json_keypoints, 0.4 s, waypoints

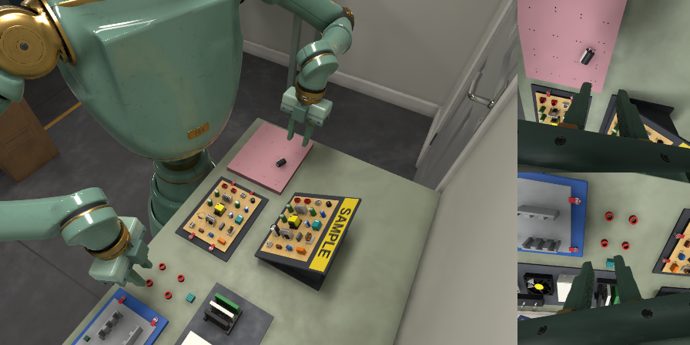R 346 -272 923, 13 12 -98, -67 74 0, 26. L 284 207 940, 4 -17 -98, 94 34 -2, 32. Base. Camera 694 -275 1585, -47 40 -79, 64 77 1
{"right": {"points": [330.6, -286.7, 1040.9, 361.1, -289.6, 922.6, 330.2, -255.2, 922.8]}, "left": {"points": [279.2, 227.6, 1057.8, 308.4, 216.0, 939.1, 259.8, 198.3, 940.2]}, "base": [0.0, 0.0, 0.000]}

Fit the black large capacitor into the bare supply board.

{"right": {"points": [330.5, -286.7, 1041.0, 361.0, -289.8, 922.7, 330.2, -255.4, 922.9]}, "left": {"points": [272.9, 298.1, 1068.1, 302.0, 286.5, 949.4, 253.4, 268.8, 950.5]}}
